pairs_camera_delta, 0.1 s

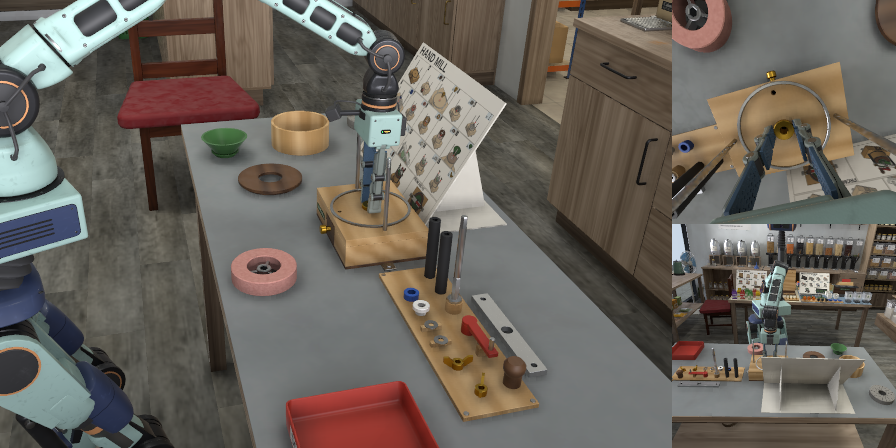R 67 -52 1391, -5 88 47, -27 -47 84, 33. Base. Camera 1521, 2 -87 -49

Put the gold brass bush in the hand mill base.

position x=+0 y=+0 z=+1 grip=+15
